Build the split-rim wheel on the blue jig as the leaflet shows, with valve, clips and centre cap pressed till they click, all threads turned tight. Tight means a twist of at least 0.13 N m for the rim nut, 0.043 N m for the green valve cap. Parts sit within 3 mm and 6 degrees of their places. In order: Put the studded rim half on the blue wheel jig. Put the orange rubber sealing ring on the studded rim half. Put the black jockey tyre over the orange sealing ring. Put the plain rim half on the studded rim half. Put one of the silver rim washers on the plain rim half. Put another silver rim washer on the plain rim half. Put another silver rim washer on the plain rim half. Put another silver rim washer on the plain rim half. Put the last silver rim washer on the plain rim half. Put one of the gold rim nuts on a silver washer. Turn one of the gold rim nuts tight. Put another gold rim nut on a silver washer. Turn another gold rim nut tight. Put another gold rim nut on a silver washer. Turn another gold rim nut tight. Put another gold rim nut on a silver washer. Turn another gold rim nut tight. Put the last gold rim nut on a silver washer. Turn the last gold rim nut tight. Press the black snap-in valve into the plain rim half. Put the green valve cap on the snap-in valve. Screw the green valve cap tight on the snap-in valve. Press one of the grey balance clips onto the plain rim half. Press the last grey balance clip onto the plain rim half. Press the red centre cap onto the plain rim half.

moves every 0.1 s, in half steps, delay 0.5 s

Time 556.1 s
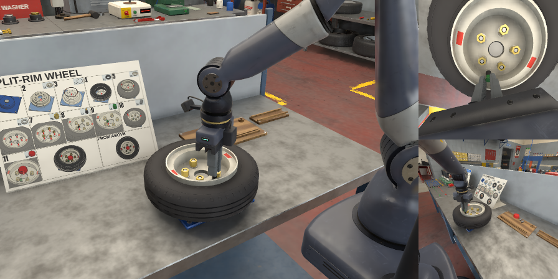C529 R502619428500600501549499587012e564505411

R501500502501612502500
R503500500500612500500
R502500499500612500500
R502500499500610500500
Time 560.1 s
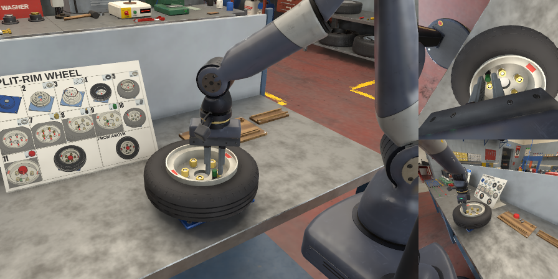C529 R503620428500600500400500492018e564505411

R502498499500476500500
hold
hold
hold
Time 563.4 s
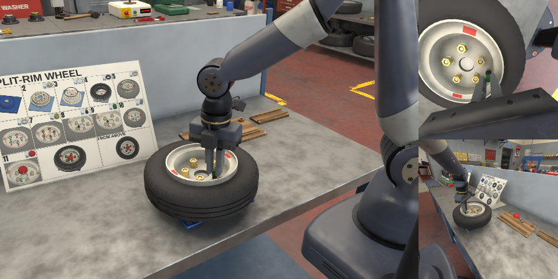C529 R502620429500600499587499451012e564505411

R502498499500522500500
hold
R503500500500492500500
R503500500500454500500
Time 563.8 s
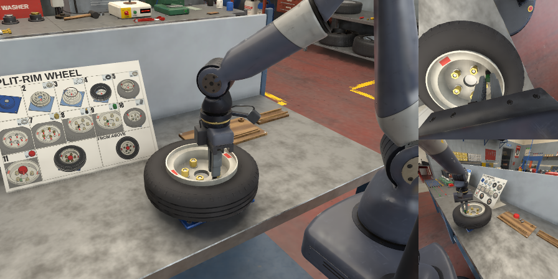C529 R503620429500600499521499402012e564506411

R501500502500412500500
R500500500498392501500
R500500500498390501500
R501498502501390502500
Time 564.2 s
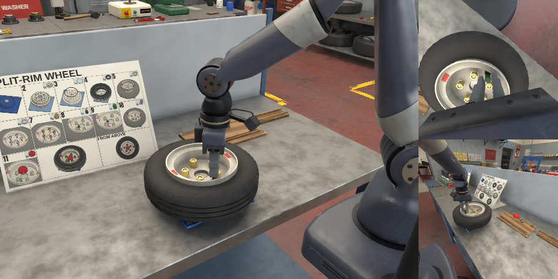C529 R503620428500600500492500400018e564505411

R501498502501388502500
R503498500500388500500
R504500499500390500500
R503500500500390500500
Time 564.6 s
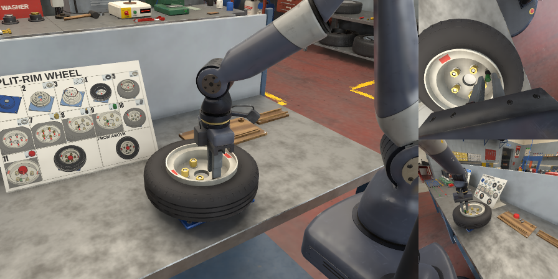C529 R502620429500600499545499411018e563506411

R503500500500388500500
R503498500500388500500
R503498500500390500500
R503498500500390500500
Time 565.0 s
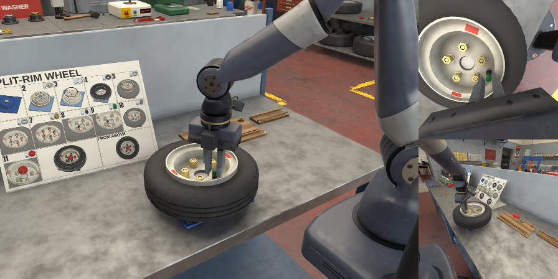C529 R502620429500600500596500473018e564506411

R501500502500390500500
R501500502500390500500
R501500502500390500500
R503498500500390500500
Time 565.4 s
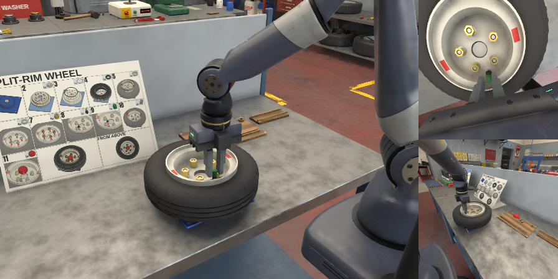C529 R502620428500600500584500554018e564505411

R503498500500388500500
R503498500500388500500
R503500500500388500500
R503500500500390500500
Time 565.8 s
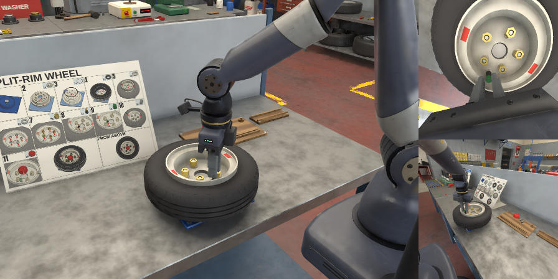C529 R502620428500600500517500599018e564506411

R502498499500390500500
R500498500501390502500
R500498500501390502500
R503498500500390500500
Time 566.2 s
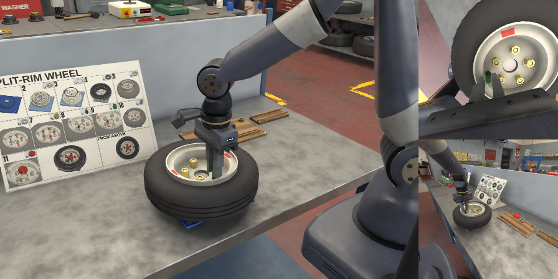C529 R502620428500600500430500571018e564506411

R503498500500390500500
R501500502500388500500
R501500502500396500482
R503500500500436500500
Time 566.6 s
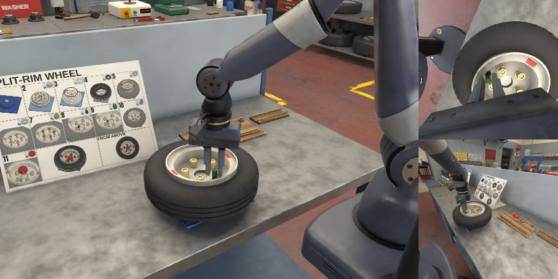C529 R502620428500600500400500496018e564506411

hold
hold
hold
hold
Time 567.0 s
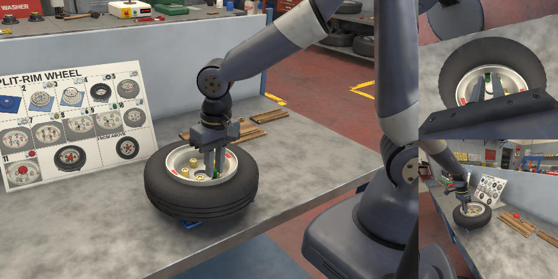C529 R503620428500600500428500430018e564506411

R502500499498546501500
R502500499498592501500
R502500499500610500500
R502502499499610498500
R502502499498610501500
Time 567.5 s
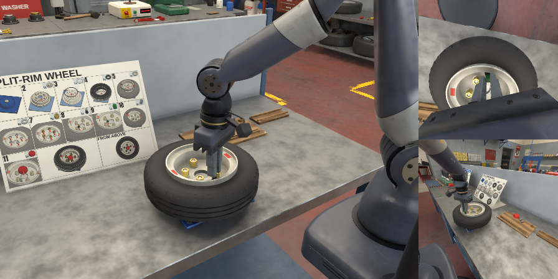C529 R503620428500600500451500413012e564506411

R503502500498610501500
R502502499498612501500
R502502499500612500500
R502502499500612500500
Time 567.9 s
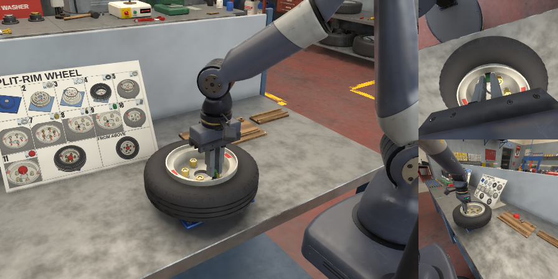C529 R503620428500600501408500460012e563506411

R500502500498612501500
R501502502498612501500
R501502502500610500500
R500502500500612500500
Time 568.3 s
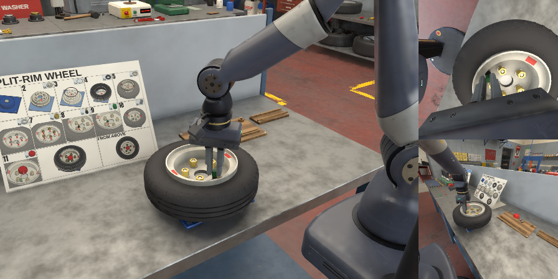C529 R503620428500600500405500531012e564506411

R500504500500612500500
R500504500498610501500
R502504499498612501500
R502504499498612501500
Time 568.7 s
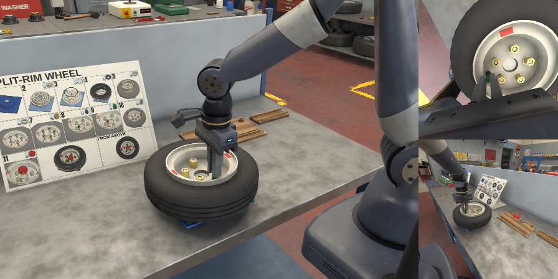C529 R502620428500600500459500591012e564506411

R500504497497604500500
R500502497497566500500
hold
hold
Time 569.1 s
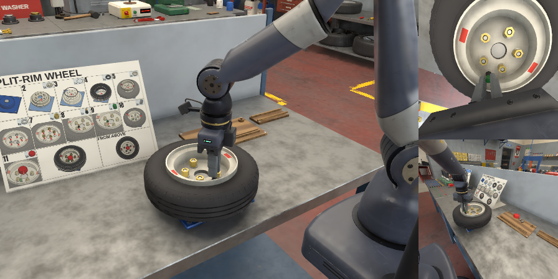C529 R502620428500600501539499592012e563506411

hold
R500502500500502500514
R499502498500502500506
hold
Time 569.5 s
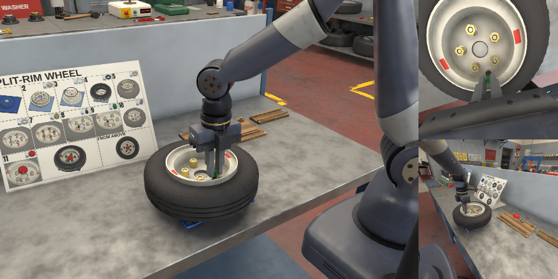C529 R502620429501600500589499545012e563506411

hold
hold
hold
hold
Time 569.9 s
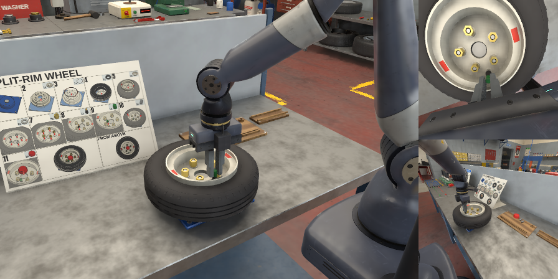C529 R502621428501600500590499544016e563506411

hold
R504478502
R505458506
R505458529500498503500
R503474558
R503486583500496500500
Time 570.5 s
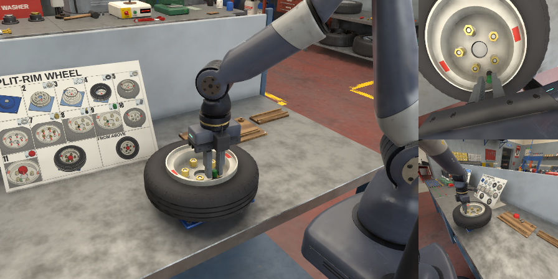C529 R502621428501600500590499544018e563506411

R504494598
R509494608502496499500
R513496613500496500500
R510494610500496500500
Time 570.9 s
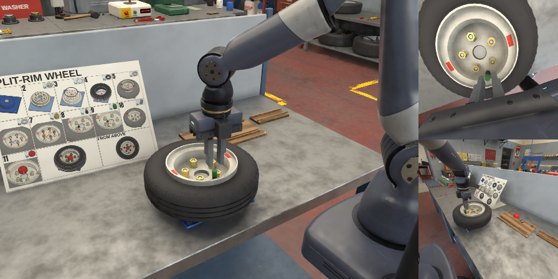C529 R502613435500600500589500545018e567504412

R508494607502496499503
R508496600503496500500
R508500600501496502496
R508502600
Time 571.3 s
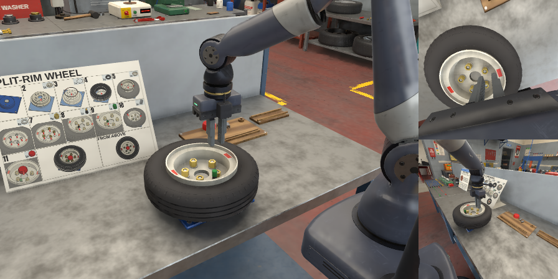C529 R503612454500600500588500547018e565506419

R506504598502496499500
R504510592
R502516589501498502500
R504518588501496502500
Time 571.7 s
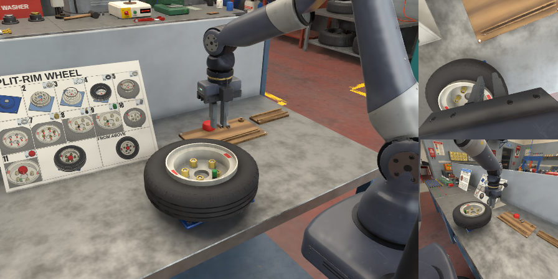C529 R505611477500600500587500550021e563510430

R504518588
R506518584502498499500
R507522582500498500500
R507530575501496502500
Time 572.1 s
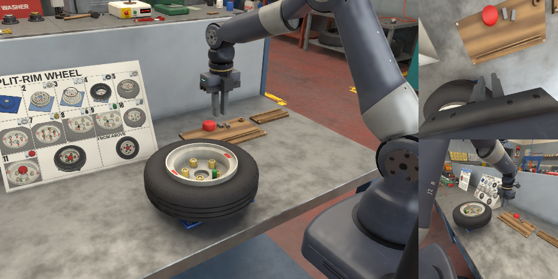C529 R506613498501600499586500552016e560517442

R508538567
R505546556
R502552546
R502550529500498500500
